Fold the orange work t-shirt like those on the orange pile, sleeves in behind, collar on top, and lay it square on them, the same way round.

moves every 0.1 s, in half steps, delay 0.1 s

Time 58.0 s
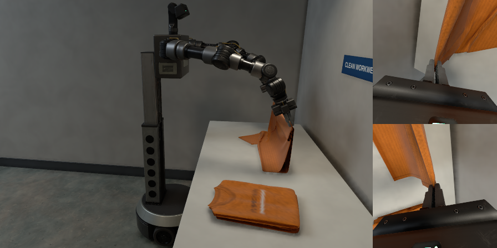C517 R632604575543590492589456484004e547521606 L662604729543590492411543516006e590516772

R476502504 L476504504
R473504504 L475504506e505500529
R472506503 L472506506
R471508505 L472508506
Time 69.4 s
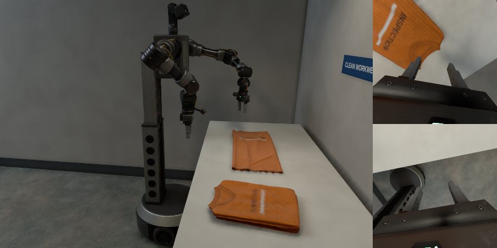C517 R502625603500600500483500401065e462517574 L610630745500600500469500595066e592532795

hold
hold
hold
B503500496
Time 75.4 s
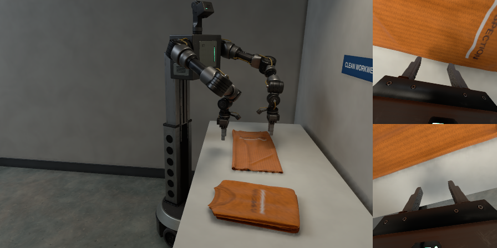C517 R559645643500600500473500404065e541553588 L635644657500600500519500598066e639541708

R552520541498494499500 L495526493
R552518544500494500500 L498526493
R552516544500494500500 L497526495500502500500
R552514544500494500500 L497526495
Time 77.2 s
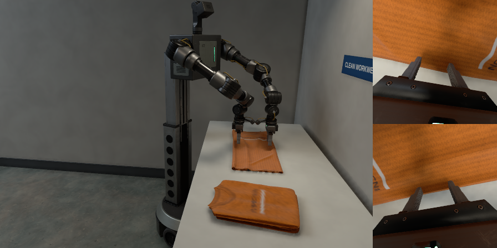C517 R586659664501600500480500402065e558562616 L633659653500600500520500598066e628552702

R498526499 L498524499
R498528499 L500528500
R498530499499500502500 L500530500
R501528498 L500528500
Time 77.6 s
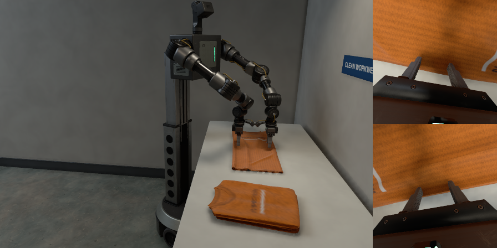C517 R586663663501600500480500402065e557564618 L633663653500600500521500598066e625555701

R503526500 L498526499
R500522500 L500522500
R500516500 L502516501
R500510500 L500510500
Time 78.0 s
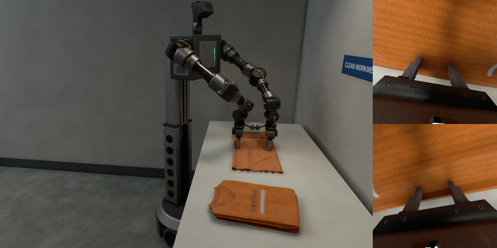C517 R586668663500600500480500402065e557567620 L633668653500600500521500598066e620559699

R500506500
hold
hold
hold
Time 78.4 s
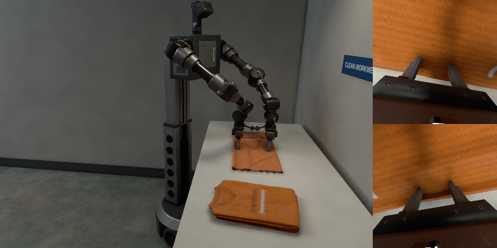C517 R586669663500600500480500402065e556567621 L633669653500600500521500598065e619560698

hold
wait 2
R500506500500502500496 L500506500500500500495
hold
hold
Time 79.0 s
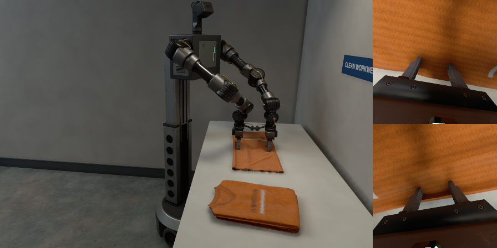C517 R586669663500600500479500402061e556568621 L633669653501600500521500598062e619560698

hold
R498506499500500500494 L502504501500500500495
hold
hold
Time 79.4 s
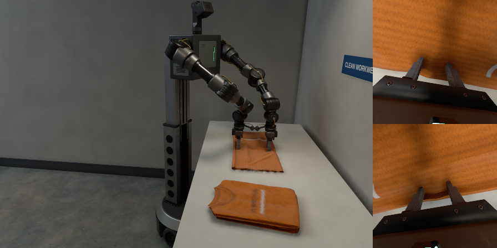C517 R586669663500600500479500402056e556568621 L633669653501600500521500598056e619560698

hold
R498506499502500501495 L502506501502500501495
hold
hold
hold
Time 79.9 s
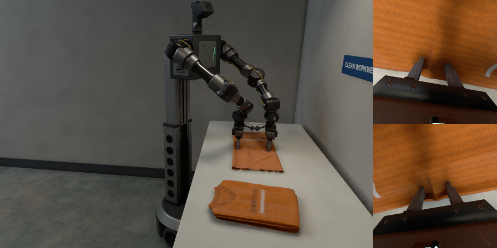C517 R586669663500600500479500402051e556568620 L633669653500600500521500598051e618560698

R500506500499500502495 L499504502500500500495
hold
hold
hold
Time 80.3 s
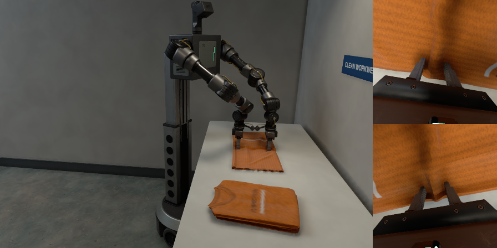C517 R586669663500600500479500402046e556568621 L633669653500600500521500598047e618560698

R498506499500500500495 L500506500500500500495
hold
hold
R498506499500500500495 L500506503499500502495
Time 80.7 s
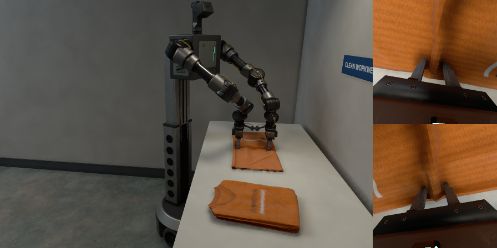C517 R586669663500600500479500402042e556568621 L633669653501600500521500598042e618560698

hold
hold
R500506497500500500495 L499506502500500500495
hold
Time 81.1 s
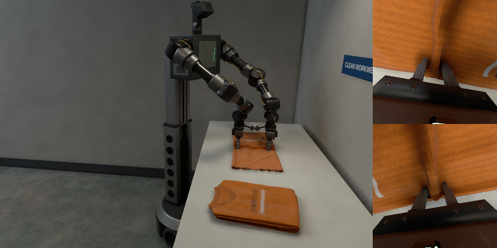C517 R586669663500600500479500402037e556568621 L633669653500600499521501598038e619560699

L500504500
R498506499502500501495 L500506500502500501494
hold
hold
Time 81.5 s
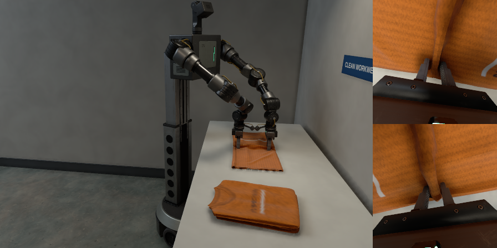C517 R586669663500600500479500402029e556568620 L633669653500600499521501598028e619560698

hold
R500506500499500502494 L500506503500500500495
hold
R500506500500500500495 L502506501500500500494
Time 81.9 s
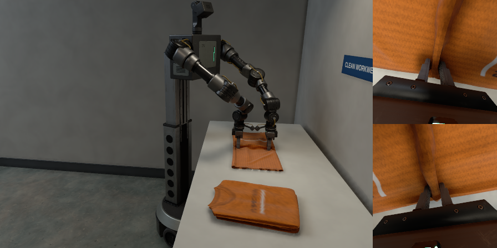C517 R586669663500600500479500402024e556568621 L633669653500600500521500598024e618560698

hold
hold
hold
R500506497500500500494 L499506502500500500494
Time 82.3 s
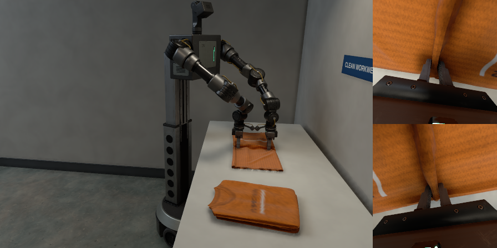C517 R586669664500600500479500402020e556568621 L633669653500600500521500598020e619560698

hold
hold
hold
R498506499499500502494 L502506501502500501494
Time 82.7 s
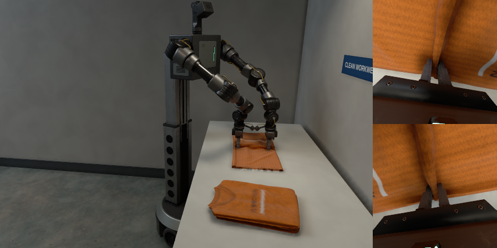C517 R586669663501600500479500402015e556568620 L633669653501600499521500598016e619560699

hold
hold
hold
R498506499500500500497 L499506502500500500496
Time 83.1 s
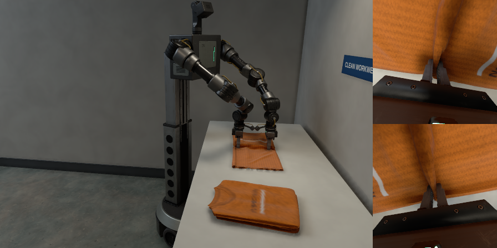C517 R586669663500600500479500402010e556568621 L633669653500600500521500598011e618560698

R498506499500500500497
hold
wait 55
R498504499 L500504503
R498502499 L500502503
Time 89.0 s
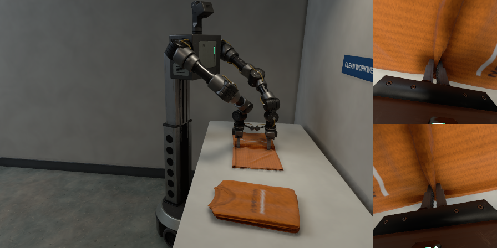C517 R586669663501600500479500402008e556568621 L633669653501600500521500598009e619560698

R498496499 L502498501
R498492499 L502492501
R500484500 L502484501
R500480500 L500478500
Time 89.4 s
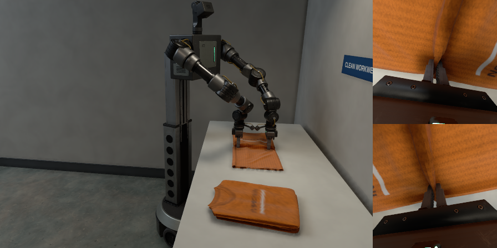C517 R586668663500600500479500402008e556567620 L633668653500600500521500598008e620559699

R500474500 L500474500
R498472499 L500472500
R500468500 L502468501
R500468500e510478490 L499466502
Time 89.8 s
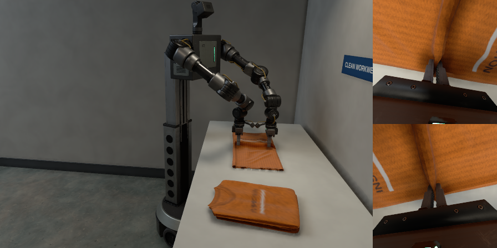C517 R586663663500600500479500402007e557565618 L633664653500600500521500598008e624556700

R500466500 L502464501
R500464500 L500462500
R497464500 L500464500
R500462500 L500464500
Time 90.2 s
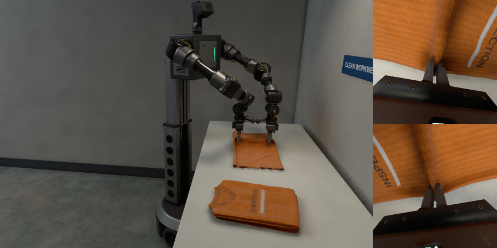C517 R586657663500600500479500402007e558561616 L633657653500600500521500598008e629551703

R499462502 L498462499
R499464502 L500462500
R500464500 L500464500
R500462500e516464492 L500462500
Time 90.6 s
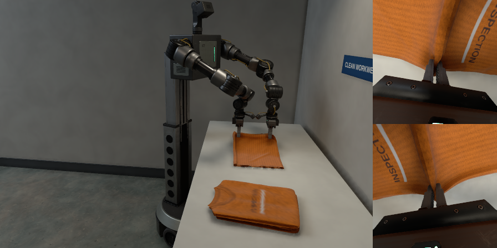C517 R586649663500600500479500402007e560558614 L633649653500600500521500598008e633546704

R500462500e521454493 L500462500
R500462500e519458495 L500464503
R500462500e512468494 L500464500e515470504
R500464500e514464496 L500462500
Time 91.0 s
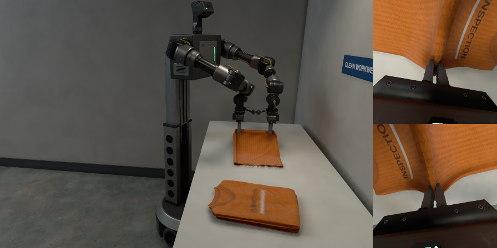C517 R586642663501600500479500402007e563550613 L634642653500600500521500598008e636541705

R500464500502500501500e517454495 L503462500
R501464498e515456497 L502464501500498500500
R503462500e511464496 L503464500
R506462499499498502500e512460497 L504462501
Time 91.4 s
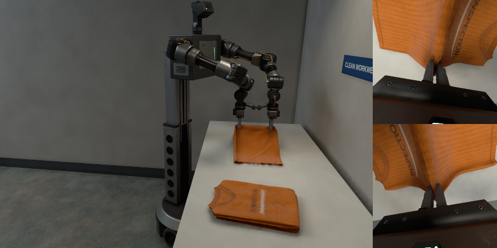C517 R586634663500600500479500402007e566541611 L634634653501600500521500598008e639534707

R504464498e516452500 L504462501
R505462497500498500500e512452497 L504462501500498500500
R504462498500498500500 L504462501
R504462498500498500500 L506462502500496500500
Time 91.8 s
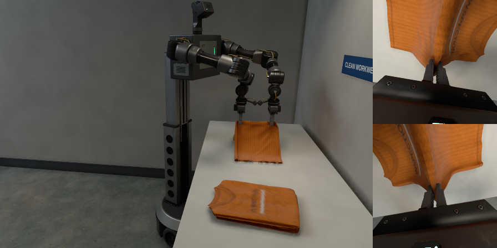C517 R587627663500600500481500402007e568534611 L635627653500600500520500598008e641531707

R504462498e507462498 L504462501
R505462497500498500500e510446500 L506464502502498501500
R505464497500496500500e509450502 L507462501502498501500
R505464497500496500500e504462498 L506464502500496500500
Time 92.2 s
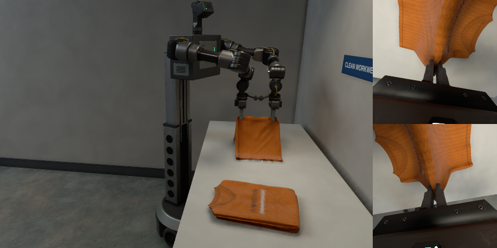C517 R588620662500600500482500402007e570526611 L636620654500600500518500598008e643526709

R505464497500496500500e501468496 L506462502500496500500e507464508
R505462497502494501500 L506464502500494500500e505458507
R505462494500494500500 L508462503500494500500e506460502
R505464494499494502500 L506464505500494500500e505462507
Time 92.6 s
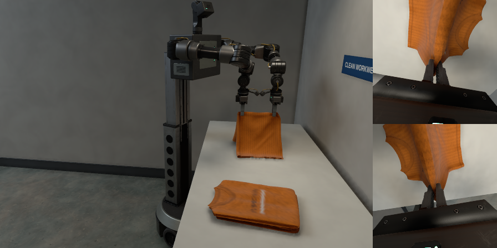C517 R589613662500600500485500401007e570519610 L637613654500600500516500599008e644519709

R504464495499494502500 L506462505500494500500e505456504
R505462497500494500500 L506462505500494500500
R504464495500494500500e498460496 L503464505500494500500
R503464492500494500500e499446502 L503464505500494500500
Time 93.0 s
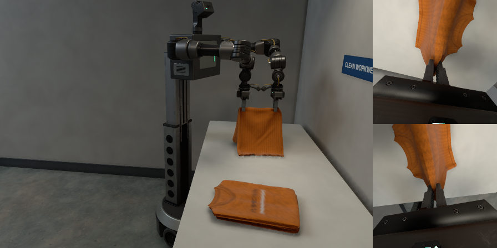C517 R590605660500600500489500401007e570513609 L639605655500600500511500599008e645512710

R503464492500494500500e497448500 L503462505500494500500e501464506
R502462494500494500500 L503462505502494501500e501458506
R502462494500494500500 L503464505502492501500e499462504
R502462494500492500500 L503462505500492500500
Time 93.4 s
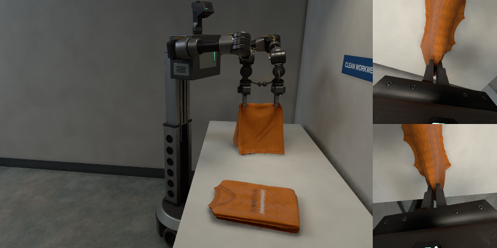C517 R591598659500600500493500400007e569504609 L639598656500600500507500600008e645505712

R501464493500492500500 L502462507500492500500
R501464493500490500500 L499464507500492500500e500466510
R501464493500490500500 L498464509500490500500e497458508
R499462492500490500500 L498462509500490500500e497458510
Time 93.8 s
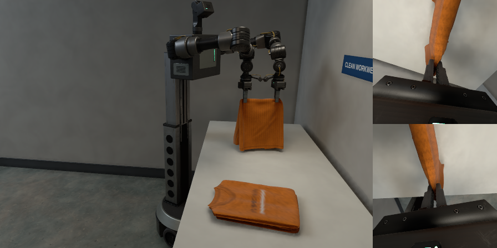C517 R591591658500600500499500400007e568498608 L640591657500600500502500600008e646499714

R496462489500488500500 L496460512500488500500
R495462491500488500500 L496462512500488500500
R495462491499486502500 L493462512500486500500
R495464491499486502500e485454496 L493464512500486500500e497468513
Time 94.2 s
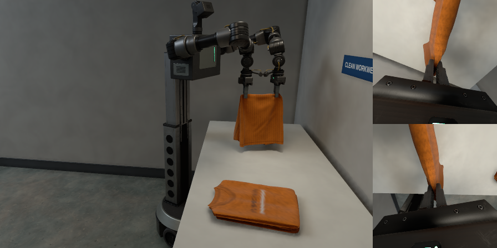C517 R591584656500600500507500400007e565492606 L639584659500600500494500600008e646492716

R494466488502484501500e481446498 L489466514502484501500e494460513
R493468487502484501500e480452497 L489468517502484501500e496464512
R493470487500484500500 L486470517502482501500
R493474487500482500500 L485474516502482501500
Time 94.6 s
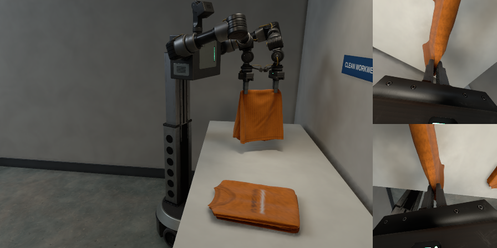C517 R590577654500600500517500401007e562483605 L638577662500600500484500599008e645486719

R491476485504480501500 L482476516503480500500e495474509
R489476481506478502500 L479476517504478501500e489468501
R486476479508476503500 L472476519509476502500e487468500
R483478479508474503500 L468476518509474505500e490476500
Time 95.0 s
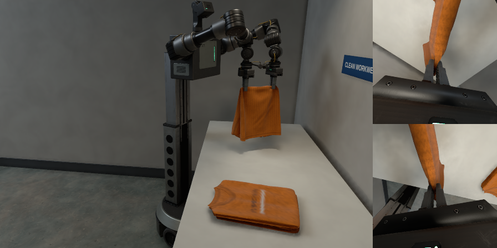C517 R588572651499600502530502405007e558479602 L635572665500600501470499596008e644481721

R485480480509474505500 L464480520511474506500e488474498
R485482480511474506500 L467482520511474506500e487474497
R486484482511474506500 L465486521511474506500e490482497
R486488482509474505500 L464488520509474505500
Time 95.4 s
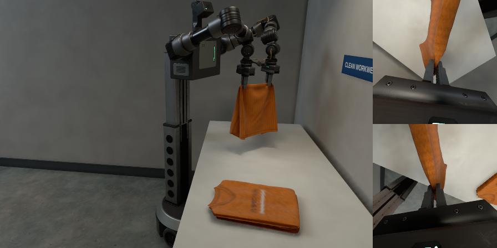C517 R585568647496600508546509412007e552477596 L628568669496600508454491589008e642476721

R485492483508476506500 L462492519508476506500
R487494484506476505500 L464494517508476506500
R487494487506478505500 L462494516508478506500
R487496487506478505500 L463496514506478505500
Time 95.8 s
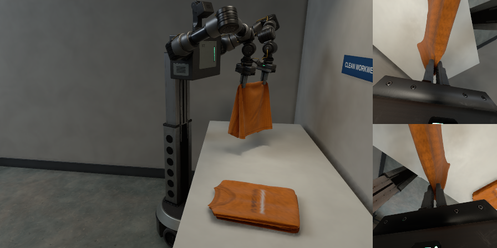C517 R582566643490599512560516422007e548477592 L621566673491599512440485579008e642475721

R487496487505480507500 L464496513506480505500
R489496488503482505500 L467496512505482507500
R489498491503484505500 L469496511503484505500
R489498494503484505500 L470498512503484505500
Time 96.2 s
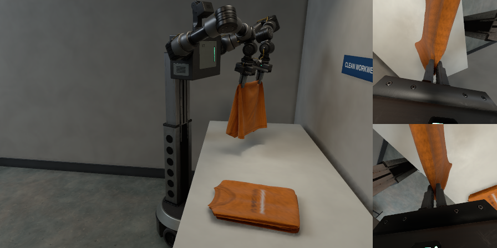C517 R580565641485598514570521431007e547477591 L614565676485598515431479569008e643477721

R491498495505486504500 L473498509505486504500
R494498495503488502500 L477500507505488504500
R494500495503490502500 L481500505502490504500
R494500495500492503500 L483500505500492503500
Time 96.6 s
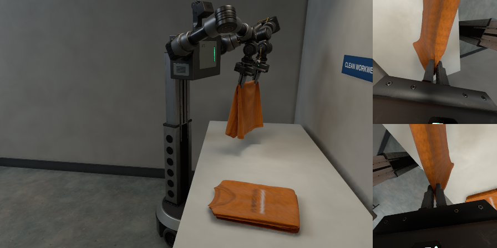C517 R578565640481597515575524439007e546477590 L609565678481597515425476561008e644478722

R494500498500494503500 L489498504502494501500
R497498500 L493498502
hold
hold
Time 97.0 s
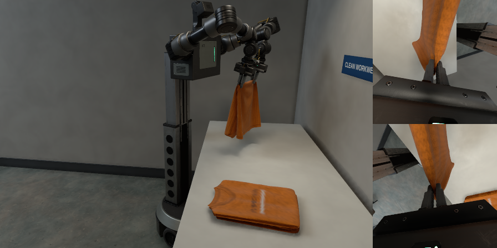C517 R578565639479597515577526442007e546477591 L606565678480597515423474558008e644479722

hold
hold
L499500502
hold
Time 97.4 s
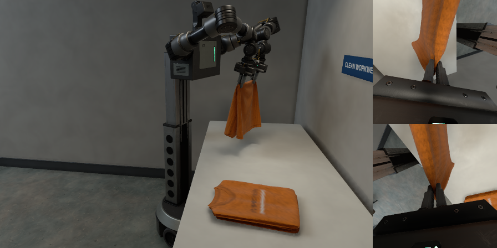C517 R577565639479597515577526442007e546477591 L606565678480597516423474558008e644479722

hold
hold
hold
hold
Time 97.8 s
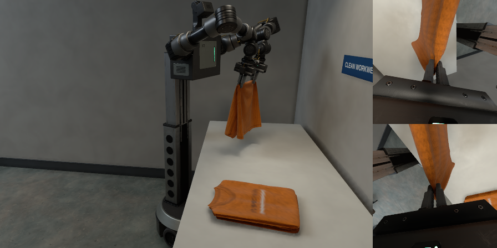C517 R578565639479597515577526442007e546477591 L606565678480597516423474558008e644479722

hold
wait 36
B496500497
B485500490
B471501478
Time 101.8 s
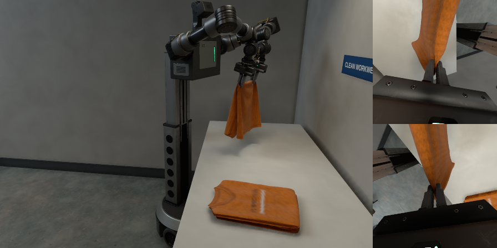C517 R577565639479597515578526442007e546476591 L606565678479597516423474558008e644479723

B458502463
R482494506 B448503454
L479492504 B442504451
R486496502 B437504449
